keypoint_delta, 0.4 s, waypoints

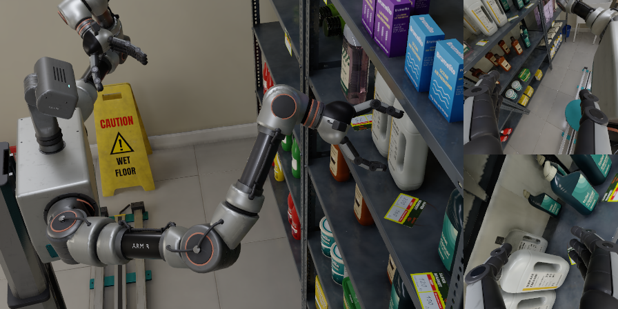R 273 796 1080, 93 33 -18, -38 78 -50, 97, tips 0 -59 145, 23 57 147, 0 56 147, -23 56 147. L -369 870 1569, 58 56 -59, -80 28 -52, 126, tips 0 76 145, 23 -74 147, 0 -74 147, -23 -74 147. Base. Camera 2306, -4 60 80, 100 6 0

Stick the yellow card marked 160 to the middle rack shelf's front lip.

R541539516492517412455542507t500500500i500500500m500501500r500501500 L500499501 B500500500
